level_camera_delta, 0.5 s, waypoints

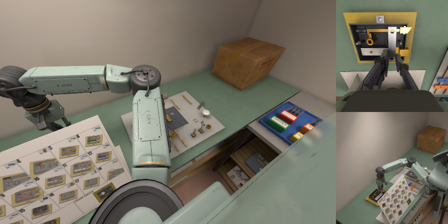R -430 439 286, 0 100 0, 87 0 50, 17. Base. Head -30 48. Camera 542, 0 74 67, 100 0 0

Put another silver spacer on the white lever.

R485500492500544500494 B500500500
